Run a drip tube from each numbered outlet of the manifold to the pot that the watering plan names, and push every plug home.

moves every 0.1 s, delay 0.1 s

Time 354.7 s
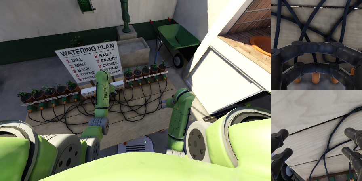C558 R558665319501598522400500507090t519447647i518553647m482553647r482447647e542638239 L441678349501600497404500471000t519506630i518496630m482495630r482505630e444635276

hold
L500499498
hold
hold
hold
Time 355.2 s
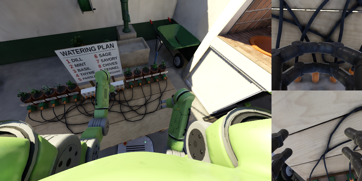C558 R558665319501598522400500507090t519447647i518553647m482553647r482447647e542638238 L442677347501600497404500471000t519506630i518496630m482495630r482505630e444635275

Re501505503 L497498498
L493497497
L489497495500501499500
L486498494
L485502494
L486504497
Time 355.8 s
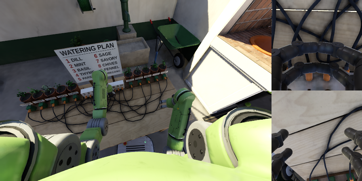C558 R558664319501598522400500507090t519447647i518553647m482553647r482447647e542638239 L438675346502600497404501472000t519506630i518496630m482495630r482505630e443634274

L491504499
L494504500
hold
hold
hold
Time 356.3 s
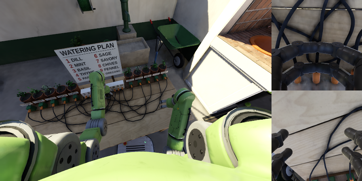C558 R558664319501598522400500507090t519447647i518553647m482553647r482447647e542638239 L433677345502600497404501472000t519506630i518496630m482495630r482505630e442635274

hold
hold
hold
L501499498
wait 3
L500499500
L499500501
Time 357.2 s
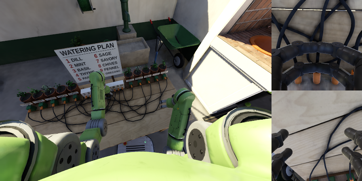C558 R558664319501598522400500507090t519447647i518553647m482553647r482447647e542638239 L434677345502600497404501472000t519506630i518496630m482495630r482505630e442635274

L499500502
hold
L499500501
hold
L499500501
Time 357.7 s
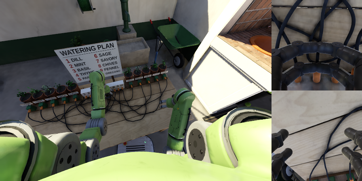C558 R558664319501598522400500507090t519447647i518553647m482553647r482447647e542638239 L433677346502600497404501472000t519506630i518496630m482495630r482505630e442635275

L500500501
L500500502
L499500502
L499500502
L499500501
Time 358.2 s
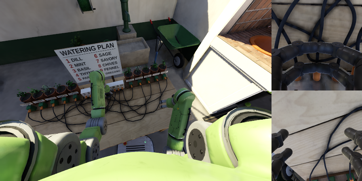C558 R558664319501598522400500507090t519447647i518553647m482553647r482447647e542638239 L433677347502600497404501472000t519506630i518496630m482495630r482505630e442635276

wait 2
L500499499
L500498497
L501496496
L502495495
L502495496
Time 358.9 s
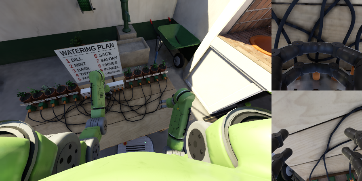C558 R558664319501598521400500507090t519447647i518553647m482553647r482447647e542638239 L433676347502600497404501472000t519506630i518496630m482495630r482505630e442634275

hold
hold
hold
hold
L500502498
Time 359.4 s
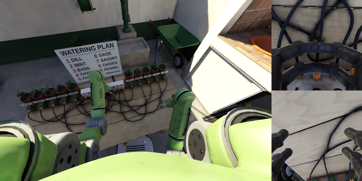C558 R558664319501598521400500507090t519447647i518553647m482553647r482447647e542638239 L433675346502600497404501472000t519506630i518496630m482495630r482505630e442634275

L500503498
L500504497
L500503498
L500502498
hold
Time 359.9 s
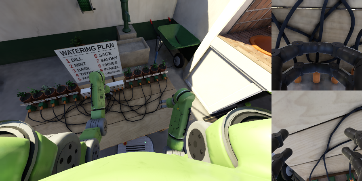C558 R558664319501598522400500507090t519447647i518553647m482553647r482447647e542638239 L433677346502600497404501472000t519506630i518496630m482495630r482505630e442635274

hold
L500500500
L500500501
L499499501
L499499502
hold
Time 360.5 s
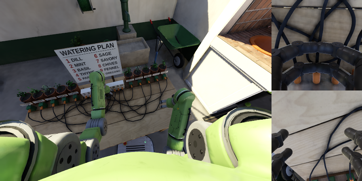C558 R558664319501598522400500507090t519447647i518553647m482553647r482447647e542638239 L433678346502600497404501472000t519506630i518496630m482495630r482505630e442635275

L498499503
L498499504
L497498505
hold
L499500500
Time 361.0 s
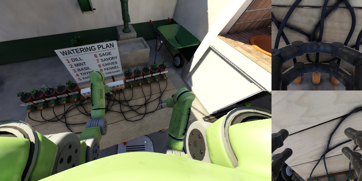C558 R558664319501598522400500507090t519447647i518553647m482553647r482447647e542638240 L433677347502600497404501472000t519506630i518496630m482495630r482505630e441635276

hold
hold
hold
hold
hold
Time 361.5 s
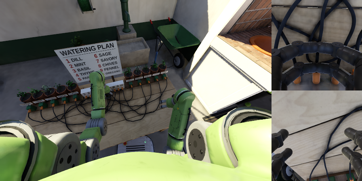C558 R558664319501598522400500507090t519447647i518553647m482553647r482447647e542638240 L433678346502600497404501472000t519506630i518496630m482495630r482505630e442635275

L500495497
L501492494
L501493494
L501497497
hold
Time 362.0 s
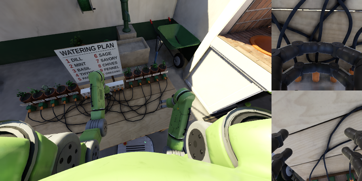C558 R558664319501598521400500507090t519447647i518553647m482553647r482447647e542638239 L433675345502600497404501472000t519506630i518496630m482495630r482505630e442635273

hold
Re501505503 L493497495
L484495489
L476494484e495495489
L471493482500499501500
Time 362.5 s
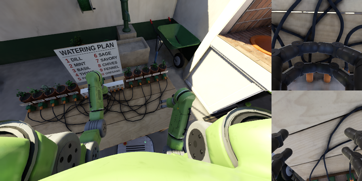C558 R558664319501598521400500507090t519447647i518553647m482553647r482447647e542639239 L428674341502600497404501472000t519506630i518496630m482495630r482505630e441634270

L467494482
L464496484
L462497487
L462499488
L462499488
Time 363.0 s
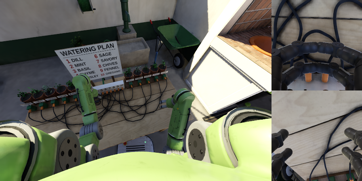C558 R559665319501598522400500507090t519447647i518553647m482553647r482447647e542639239 L409673334501600497404501471000t519506630i518496630m482495630r482505630e436633267

L462498488
L462498489
L461499489
L461499489
L462499488
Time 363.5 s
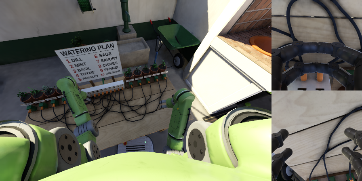C558 R559665319501598522400500507090t519447647i518553647m482553647r482447647e542639239 L390673328502600497404501471000t519506630i518496630m482495630r482505630e430631268

L462499488
L463501489
L465503493
L471507497
L482511501
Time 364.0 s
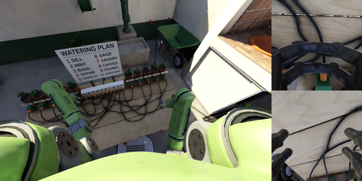C558 R559665319501598522400500507090t519447647i518553647m482553647r482447647e542639239 L373674324502600497404501471000t519506630i518496630m482495630r482505630e423630270

L493512504
L499507503
hold
hold
hold
